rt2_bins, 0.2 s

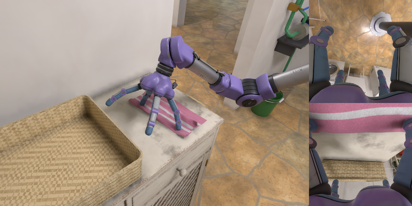R 736 -345 1052, 43 30 -85, 9 92 37, 195, tips 0 -137 158, 138 0 162, 0 138 162, -137 0 162. L 329 364 1309, 0 0 -100, 0 -100 0, 195, tips 0 110 179, 110 0 179, 0 -110 179, -110 0 179. Camera 851 246 1632, -19 -74 -64, -98 22 4

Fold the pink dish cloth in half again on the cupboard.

0 128 128 128 128 127 128 0 128 128 128 128 128 127 128 128 128 128 128 128 128 128 128 128 128 128 0 128 128 128 128 128 128 128 128 128 128 128 128
